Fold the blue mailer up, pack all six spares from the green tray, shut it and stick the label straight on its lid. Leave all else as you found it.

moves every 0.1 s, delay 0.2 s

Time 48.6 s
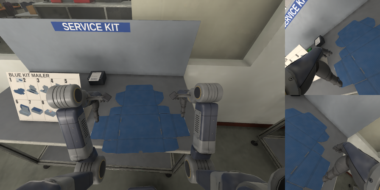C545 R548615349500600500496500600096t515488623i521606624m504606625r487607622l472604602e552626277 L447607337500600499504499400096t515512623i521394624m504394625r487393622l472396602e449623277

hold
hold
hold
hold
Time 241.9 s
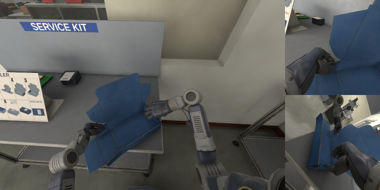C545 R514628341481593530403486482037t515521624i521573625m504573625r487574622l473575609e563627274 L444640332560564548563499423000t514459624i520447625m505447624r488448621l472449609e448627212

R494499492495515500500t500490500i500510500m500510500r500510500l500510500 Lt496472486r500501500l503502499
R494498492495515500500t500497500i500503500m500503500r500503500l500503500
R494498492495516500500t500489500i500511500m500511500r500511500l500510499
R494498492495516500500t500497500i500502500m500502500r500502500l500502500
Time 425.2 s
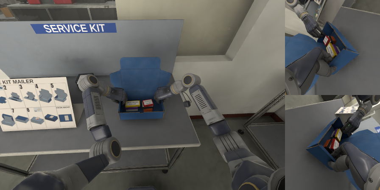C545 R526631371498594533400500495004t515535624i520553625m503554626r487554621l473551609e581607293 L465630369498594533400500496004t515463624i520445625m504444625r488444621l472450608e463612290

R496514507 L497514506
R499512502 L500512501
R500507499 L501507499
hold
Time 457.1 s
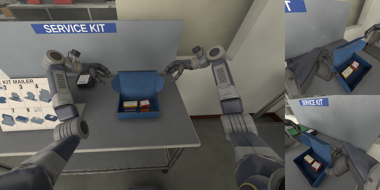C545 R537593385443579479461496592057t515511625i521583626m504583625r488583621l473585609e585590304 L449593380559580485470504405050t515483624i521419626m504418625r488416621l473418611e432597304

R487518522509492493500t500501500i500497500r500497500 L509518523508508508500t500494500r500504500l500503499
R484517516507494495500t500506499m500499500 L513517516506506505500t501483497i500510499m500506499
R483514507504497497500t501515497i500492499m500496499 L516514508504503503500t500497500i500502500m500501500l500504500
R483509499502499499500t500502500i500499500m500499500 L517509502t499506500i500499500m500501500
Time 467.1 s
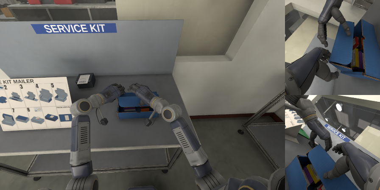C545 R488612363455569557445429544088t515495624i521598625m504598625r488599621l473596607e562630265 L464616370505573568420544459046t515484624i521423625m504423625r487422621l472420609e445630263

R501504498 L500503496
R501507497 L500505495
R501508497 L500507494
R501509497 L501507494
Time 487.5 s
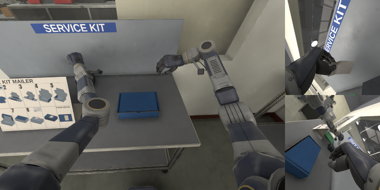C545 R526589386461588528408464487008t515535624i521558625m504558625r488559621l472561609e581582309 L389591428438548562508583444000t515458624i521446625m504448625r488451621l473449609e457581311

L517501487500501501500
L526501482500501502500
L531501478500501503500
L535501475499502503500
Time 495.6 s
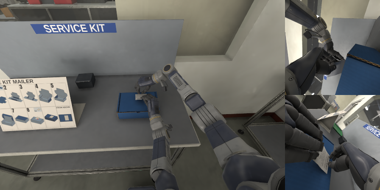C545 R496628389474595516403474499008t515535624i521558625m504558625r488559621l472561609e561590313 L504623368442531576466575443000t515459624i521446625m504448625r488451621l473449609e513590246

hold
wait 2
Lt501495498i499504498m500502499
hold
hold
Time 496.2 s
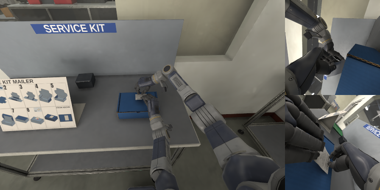C545 R496628388474595516403474499008t515535624i521558625m504558625r488559621l472561609e561590312 L504623368442531576466575443000t515459624i521446625m504448625r488451621l473449609e513590246

hold
hold
R499500498
R499501498
R499502499
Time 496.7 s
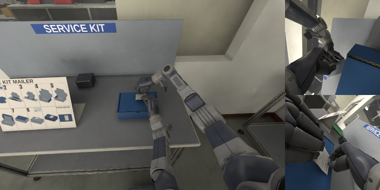C545 R496628388474595516403474499008t515535624i521558625m504558625r488559621l472561609e561590313 L504623368442531576466575443000t515459624i521446625m504448625r488451621l473449609e513590246

R499502499
R499502499
R499503498
R499503498t501500500
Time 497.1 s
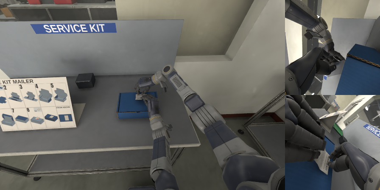C545 R496629389474595516403474499008t515535624i521558625m504558625r488559621l472561609e560590312 L504623368442531576466575443000t515459624i521447625m504448625r488451621l473449609e513590246

hold
hold
Rt501498501
R499503498
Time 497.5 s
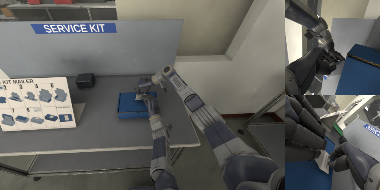C545 R496629389474595516403474499007t514536624i521558625m504558625r488559621l472561609e560591312 L504623369442531576466575443000t515459624i521447625m504448625r488451621l473449609e513590246

Rt501498501
Lt500493498i500503499m500503499
Rt502497501 Lt500492497
Lt500491496i500504498
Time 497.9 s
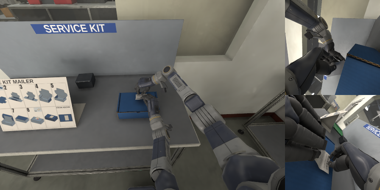C545 R496629389474595516403474499007t515537624i521558625m504558625r488559621l472561609e560591312 L504623369442531576466575443000t515459624i521447625m504448625r488451621l473449609e513590246

Lt500490496i500505498m500503498
Rt502496501 Lt500493498i500504499
L499498499t500498500i500501500m500501500
Lt500501500i500499500m500499500r500499500l500499500
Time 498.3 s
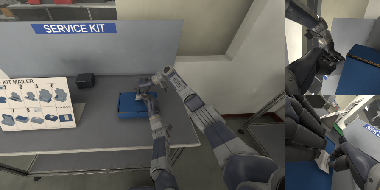C545 R496629389474595516403474499007t515537624i521558625m504558625r488559621l472561609e560591312 L504623369442531576466575443000t515458624i521446625m504448625r488451621l473449609e513590246

Lt500502500i500498500m500498500r500498500l500497500
Rt501496501 L500498497t500503500i500496500m500496500r500496500l500496500
L500499492t499504500i500495500m500495500r500495500l500495500
L501499487t499512499i500489500m500488500r500490500l500485500
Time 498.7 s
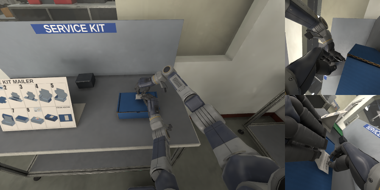C545 R496629389474595516403474499007t515536624i521558625m504558625r488559621l472561609e560591312 L504623369442531576466575443000t516460624i521445625m504447625r488450621l473448609e513590246

Rt501495501 L501497482t498512499i500492500r500486500
L500494478499500500500t499505499i500498500m500497500r500493500l500494500
Rt501496501 L496489477498501500500t500503500i500497500m500496500r499493500l500495500
L490483479498503500500t500502500i500496500m500495500r499494500l500495500
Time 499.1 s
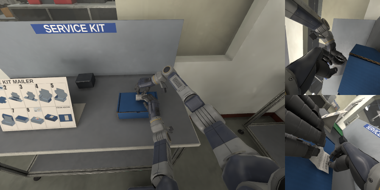C545 R496629389474595516403474499008t515535624i521558625m504558625r488559621l472561609e560591312 L504622364443531576466575444020t515471624i521436625m503436625r488440621l473435609e513589241

L482478482497504501500t500503501
L477476485496504501500e498494474
R499503499 L484484491497503500500e503487489
Rt500497501 L494495497e508481504
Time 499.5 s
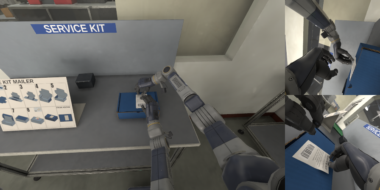C545 R496629389474595516403474499008t515535624i521558625m504558625r488559621l472561609e560591313 L500615355446533577463573442028t515475624i521432625m503431625r487431621l473429609e513587228

L499500500e510477512
L499500500e510474515
Le509473517
Le508473519
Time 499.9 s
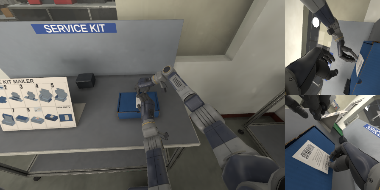C545 R496629389474595516403474499008t516535624i521558625m504558625r488559621l472561609e560590313 L496612353448535578461571441030t515476625i521431625m503431625r487430621l473429609e515579227

L493496498499501500500t500502500i500498500m501498500r500498500l500498500e506477513
L478489494497504500500e502488498
L463484491495506500500t500503500i500496500m500497500r500497500l500496500e497505484
Rt499496501 L456485488494506500500e493522479
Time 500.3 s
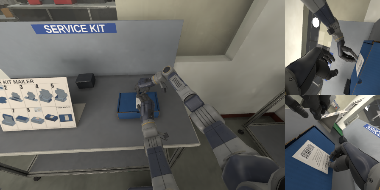C545 R496629389474595516403474499008t516535624i521558625m504558625r488559621l472561609e560590313 L496611353448535578461571441031t515476625i521431625m504430625r487430621l473428609e519568234

L453488487494506501500t500504500i500496500m500497500r500496500l500496500e493527486
L453489488495506501500t500503500e498514504
L454489489494506500500t500504500i500496500m500496500r500496500l500497500e504498524
L455491489493507500500e506494539
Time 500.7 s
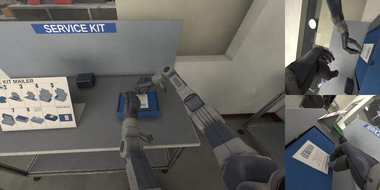C545 R496629389474595516403474499008t515535625i521558625m504558625r488559621l472561609e560590313 L478605349455541579454565440037t515479625i521427625m504427625r487426621l473424609e517574227

L456492488493507500500t500503500i500497500m500497500r500497500l500497500
L459491489494507500500m500498500
L463491490495506500500t500503500i500498500m500498500r500498500l500497500
Rt499497501 L470494492496504500500
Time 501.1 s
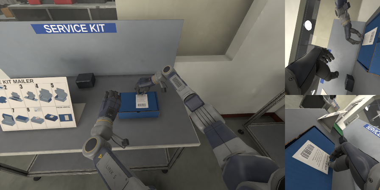C545 R496629389474595516403474499008t516535625i521558625m504558625r488559621l472561609e560590313 L458601344462548579447559439045t515483625i521423625m504423625r487422621l473421609e518574241

L479497494497503500500
Rt498497501 L489498497
R500503499 L496499499
hold
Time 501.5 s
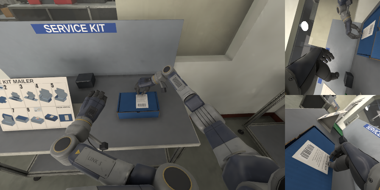C545 R496629389474595516403474499008t516535625i521558625m504558625r488559621l472561609e560590313 L446598340467553578443555439050t515486625i521421625m504421625r487421621l472418609e514581259

hold
Rt498497500
hold
L500500500
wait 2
L500500499
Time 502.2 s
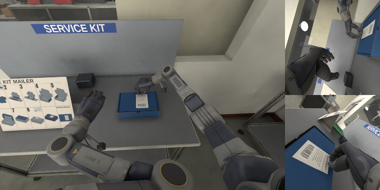C545 R496629389474595516403474499008t515535624i521558625m504558625r488559621l472561609e560590313 L445598340468553578443555439050t515486625i521421625m504421625r487420621l472418609e514582260

R503502498498502497500
R509503498495506494500
R514502498492508492500t499496501
R516502498491509491500t500495501
R507502498492509491500t501494502
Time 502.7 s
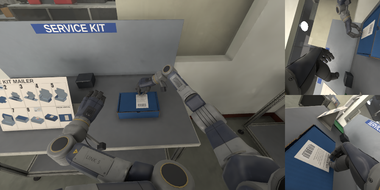C545 R499630388481597512402480506006t513537624i521558625m504558625r488559621l472561609e561590313 L445598340468553578443555439050t515486625i521421625m504421625r487420621l472418609e514582259

R493502498492509491500t501494502
R484503497494507493500t502494502
R481504496
R481505495499501499500t504501500
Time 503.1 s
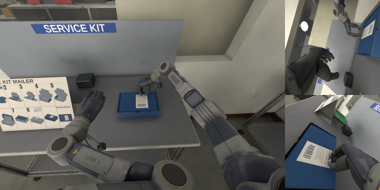C545 R500630388494600502402494520011t512532625i521558625m504558625r488559621l472561609e560586315 L445598340468553578443555439050t515486625i521421625m504421625r487420621l472418609e514582259

R481505495t504504499
R485505492t505507499
R491505487t504508498
R498504483t504508498
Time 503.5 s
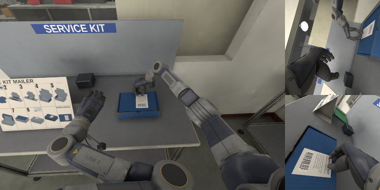C545 R493630387496600501403496522015t513528626i521558625m504558625r488559621l472561609e555585316 L445598340468553578443555439050t515486625i521421625m504421625r487420621l472418609e514582260

R501503482t504506499
R506501487
R512500494
R516500498t499499500
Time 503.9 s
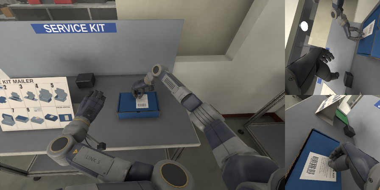C545 R492630381496600501403496522006t517537624i521558625m504558625r488559621l472561609e559589313 L445598340468553578443555439050t515486625i521421625m504421625r487420621l472418609e514582259

R517500498t498498500
R517500498t498497501
R517500499t498497501
R513500499t498497501
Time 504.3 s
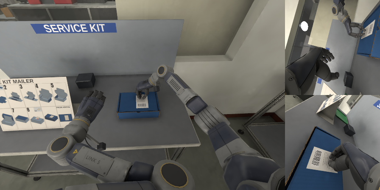C545 R499630380496600500403496522005t517538624i521558625m504558625r488559621l472561609e564591311 L445598340468553578443555439050t515486625i521421625m504421625r487420621l472418609e514582259

Rt498496501
hold
Rt499495501
R500500499
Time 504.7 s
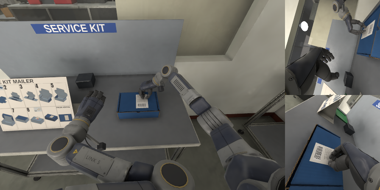C545 R503630380496600500403496522006t515537624i521558625m504558625r488559621l472561609e567592310 L445598340468553578443555439050t515486625i521421625m504421625r487420621l472418609e514582259

R500501495500500499500
R500502490501500497500t499496501
R500503485501500497500
R500504483501500497500
R500504484501500497500
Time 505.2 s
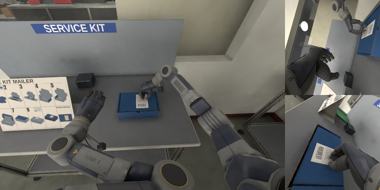C545 R503630378498600501403498522008t514535624i521558625m504558625r488559621l472561609e568593309 L445598340468553578443555439050t515486625i521421625m504421625r487420621l472418609e514582259

R500504484t503497501
R500504484
R500504484t504497501
R500504483t503498500
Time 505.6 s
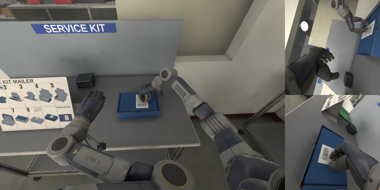C545 R504631372501600503402501522008t512535624i521558625m504558625r488559621l472561609e571596307 L445598340468553578443555439050t515486625i521421625m504421625r487420621l472418609e514582259

R500504483t503499500
R497504486
R493504490t502500500i501502501
R488504493t502501500
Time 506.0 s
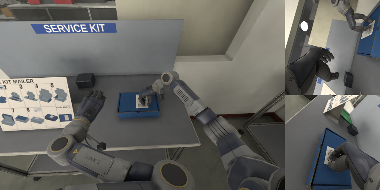C545 R504631366501600503403500522010t515533625i521557625m504558625r488559621l472561609e574600303 L445598340468553578443555439050t515486625i521421625m504421625r487420621l472418609e514582259

R484504494t503503500i501503501
R482504495499500500500t506507499i500504501
R481504495t508512499
R481504496t509516498
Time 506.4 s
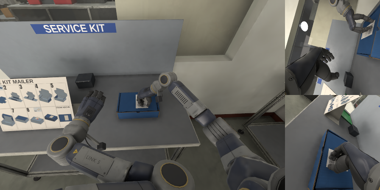C545 R501631364502600503403501522017t510525626i521557625m504558625r488559621l472561609e572600303 L445598340467553578443555439050t515486625i521421625m504421625r487420621l472418609e513582259

R481504497t509518497i500504501
R484504501t509519496
R490504507t509520495
R494504511t508521494
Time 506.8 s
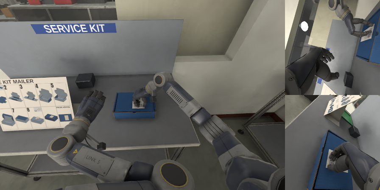C545 R494631364502600502403501522018t512525626i521559626m504558625r488559621l472561609e569600305 L445598340467553578443555439050t515486625i521421625m504421625r487420621l472418609e513582260

R496503514t505521494i499500500
R496503515t503521494
R497503515t500519494i499498500
R497503514t498516494
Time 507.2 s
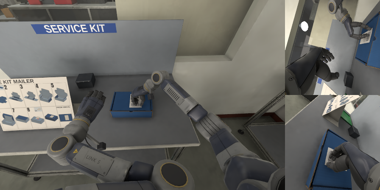C545 R493631368501600502402501522013t520532625i522561626m504558625r488559621l472561609e566597308 L445598340467553578443555439050t515486625i521421625m504421625r487420621l472418609e514582260

R498503515t497515494i500496499
R498503515t496513495
R497502515t495513495i500495499
R498502514t495511496i500498500
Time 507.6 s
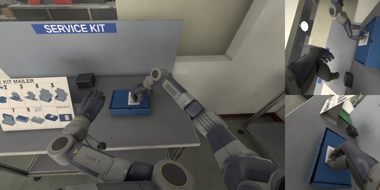C545 R492631374501600502402500522007t521538624i521561626m504559625r488559621l472561609e563594311 L445598340468553578443555439050t515486625i521421625m504421625r487420621l472418609e514582260

R498502514t494510496
R499503515t494509497
R499503515t493508497
R499502514
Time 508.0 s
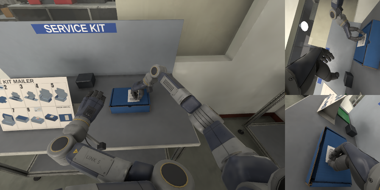C545 R492631380501600502402500522004t519539623i521558626m504559625r488559621l472561609e558591313 L445598340468553578443555439050t515486625i521421625m504421625r487420621l472418609e514582260

R498502514t496507497i500501499
R498502511t499504498i500502500
Rt500503499m500501501
R499502501t501501499i500504501
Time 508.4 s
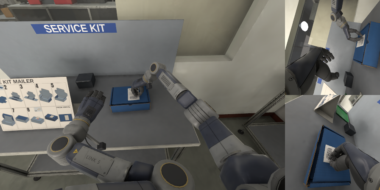C545 R491631386501600502402500522000t512542622i521555625m504557625r488559621l472561609e553586316 L445598340468553578443555439050t515486625i521421625m504421625r487420621l472418609e514582260

Rt502500500
Rt502499501i500505502m500502501
R499502498t503497501i500505502
R500502496t503496501i500505502
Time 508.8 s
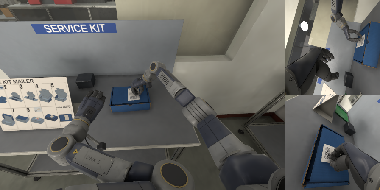C545 R491631388501600502403501522000t512541622i521556624m504557625r488559621l472561609e552585316 L445598340468553578443555439050t515486625i521421625m504421625r487420621l472418609e514582260

R500502494t503495501i500506502m500502501
R500502492t503495502m500502501
R500502492t500497501
R499502493
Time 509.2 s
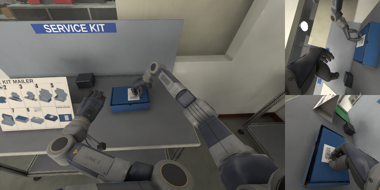C545 R491631386501600502403500522006t515537623i521559625m504558625r488559621l472561609e553586315 L445598340468553578443555439050t515486625i521421625m504421625r487420621l472418609e514582259

R499503494
R499503495i501502501
R500502496
Ri501501500
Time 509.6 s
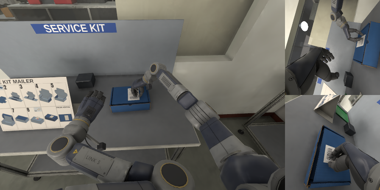C545 R491631385501600502403500523010t515535624i521560626m504559626r488559621l472561609e555588314 L445598340468553578443555439050t515486625i521421625m504421625r487420621l472418609e514582259

Rm500499499
hold
Ri500499500
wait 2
R500495499501503500500i500499500
R502485500504508500500
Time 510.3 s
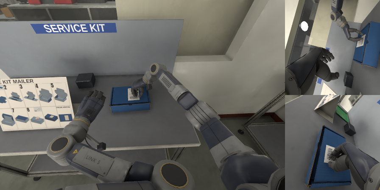C545 R492631384501600502403500522009t515535624i521560626m504558625r488559621l472561609e555588314 L445598340468553578443555439050t515486625i521421625m504421625r487420621l472418609e514582259

R503476501507510501500i500499500
R503474501507511501500
R501481500505508501500
hold
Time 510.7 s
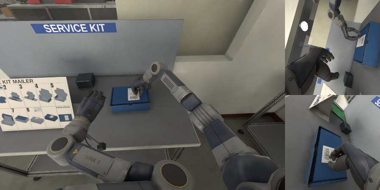C545 R492625385501600508405498532008t515535624i521559626m504558625r488559621l472561609e560590313 L445598340468553578443555439050t515486625i521421625m504421625r487420621l472418609e514582259

R499499499501501500500
hold
R500499499
hold
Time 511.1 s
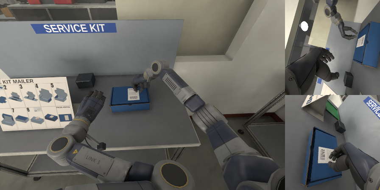C545 R493620385501599512408496539008t515535624i521558626m504558625r488559621l472561609e562590312 L445598340468553578443555439050t515486625i521421625m504421625r487420621l472418609e514582259

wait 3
R500500499
hold
R500500499
hold
hold
B501500500
B509500500
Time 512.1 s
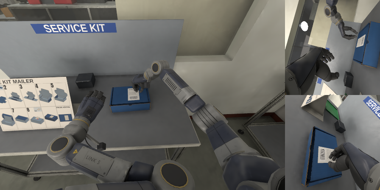C545 R493621386501599513408496539008t515535624i521558626m504558625r488559621l472561609e562590312 L445598340468553578443555439050t515486625i521421625m504421625r487420621l472418609e514582259

B519500500
B526500500
B523500500
B512500500
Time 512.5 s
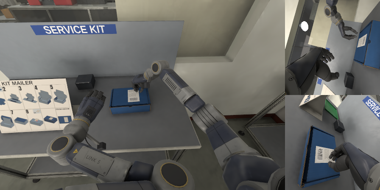C545 R493620387501599513408496539008t515535624i521558626m504558625r488559621l472561609e562590313 L445598341468553578443555439050t515486625i521421625m504421625r487420621l472418609e514582260

hold
hold
hold
hold
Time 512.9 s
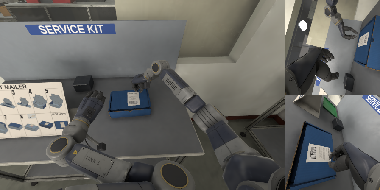C545 R493621384501599512408496539008t515535624i521558626m504558625r488559621l472561609e563590311 L445598339468553578443554439050t515486625i521421625m504421625r487420621l472418609e514582258

hold
L499502503499500500500
hold
L500498496
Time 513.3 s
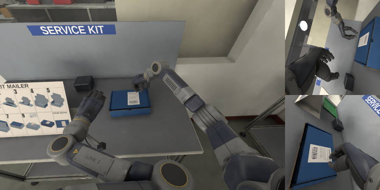C545 R493621386501599512408496539008t515535624i521558626m504558625r488559621l472561609e562590312 L445598340468554578443554439050t515486625i521421625m504421625r487420621l472418609e514582259

hold
hold
Le496516492
Le491534480
